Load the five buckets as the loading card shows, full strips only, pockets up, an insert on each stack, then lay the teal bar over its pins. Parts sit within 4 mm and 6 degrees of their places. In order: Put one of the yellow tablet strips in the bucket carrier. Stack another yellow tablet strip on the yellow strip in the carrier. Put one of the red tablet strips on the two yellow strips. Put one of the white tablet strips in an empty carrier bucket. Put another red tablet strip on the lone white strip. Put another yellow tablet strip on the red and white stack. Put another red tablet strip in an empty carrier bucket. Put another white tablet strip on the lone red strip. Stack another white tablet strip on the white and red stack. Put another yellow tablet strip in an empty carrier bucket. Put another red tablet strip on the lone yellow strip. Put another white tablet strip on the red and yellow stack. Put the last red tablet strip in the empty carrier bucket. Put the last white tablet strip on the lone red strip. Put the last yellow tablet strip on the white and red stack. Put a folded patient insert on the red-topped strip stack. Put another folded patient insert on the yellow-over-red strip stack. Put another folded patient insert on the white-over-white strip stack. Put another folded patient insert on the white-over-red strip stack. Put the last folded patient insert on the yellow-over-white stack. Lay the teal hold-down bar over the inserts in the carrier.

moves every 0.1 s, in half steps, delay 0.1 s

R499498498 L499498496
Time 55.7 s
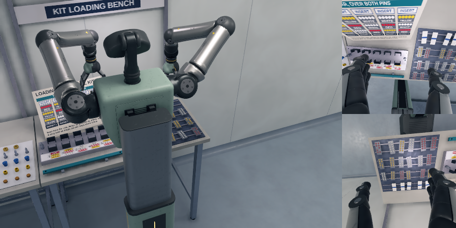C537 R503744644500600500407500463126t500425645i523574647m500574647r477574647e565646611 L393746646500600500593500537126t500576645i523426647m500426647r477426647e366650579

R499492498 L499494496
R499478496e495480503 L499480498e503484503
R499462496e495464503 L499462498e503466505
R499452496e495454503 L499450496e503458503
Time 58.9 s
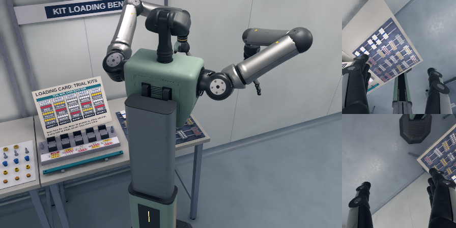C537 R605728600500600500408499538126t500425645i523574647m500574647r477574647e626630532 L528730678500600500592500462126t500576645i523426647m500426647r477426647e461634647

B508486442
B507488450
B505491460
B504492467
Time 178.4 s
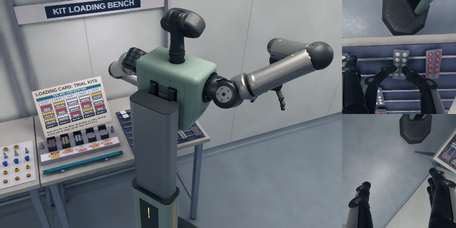C537 R623728576500600500417500556126t500425645i523574647m500574647r477574647e631630506 L490819615500600500403500474010t500515645i523410639m500487647r477410638e427724648

L488460499i500507504r500507504
L464448496i500507504r500507504
L435448494i500507503r500507504
L412464493500498500500
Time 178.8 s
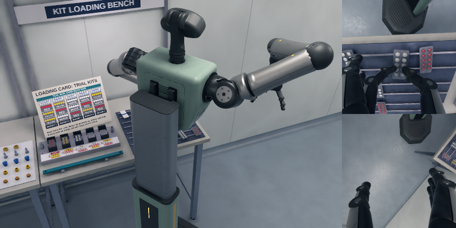C537 R623728576500600500417500556126t500425645i523574647m500574647r477574647e631630506 L485810615500600500403500474010t500515645i523418643m500487647r477418643e419717648

L400482492500496500500
L393486494
L397484495501498498500
L397484495501496498500
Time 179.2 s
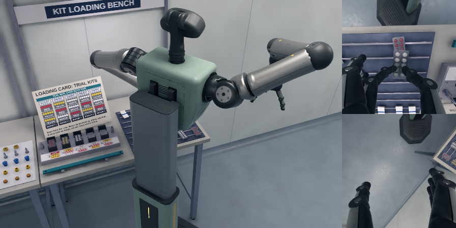C537 R623728576500600500417500556126t500425645i523574647m500574647r477574647e631630506 L463806614500600500404500472010t500515645i523422644m500487647r477422645e397696639

L395484495
L400486494501498498500
L398488493501496498500
L397492495
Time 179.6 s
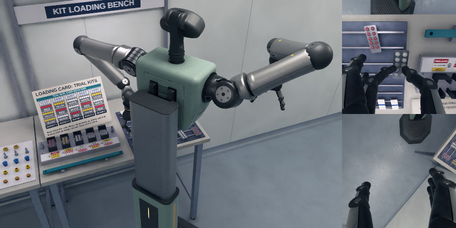C537 R623728576500600500417500556126t500425645i523574647m500574647r477574647e631630507 L440803613500600500405500470010t500515645i523422644m500487647r477422645e388672629

L393494496501498498500e491428466
L397496495501496498500e494442471
L398496493e500456479
L394498492500496500500e502464486
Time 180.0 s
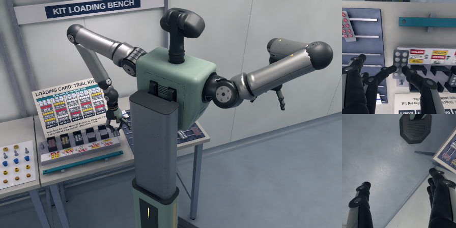C537 R623728576500600500417500556126t500425645i523574647m500574647r477574647e631630507 L417802613501600501405502468010t500515645i523422644m500487647r477422645e387658623

L393500494e501472490
L393498494500498500500
L395498495500496500500
L398502493
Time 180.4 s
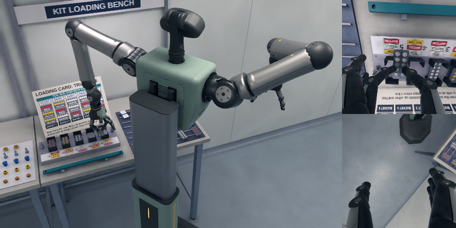C537 R623728576500600500417500556126t500425645i523574647m500574647r477574647e631629507 L394802612502600500406502466010t500515645i523422644m500487647r477422645e387654622

L399506489500496500500
L407510492
L414512494502498501500
L443518494
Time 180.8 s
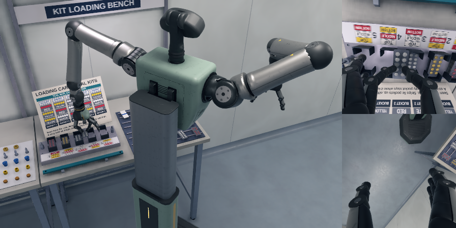C537 R623728576500600500417500556126t500425645i523574647m500574647r477574647e631629507 L372803612502600500407502463010t500515645i523422644m500487647r477422645e386658623

L472522496
L490514497
hold
hold
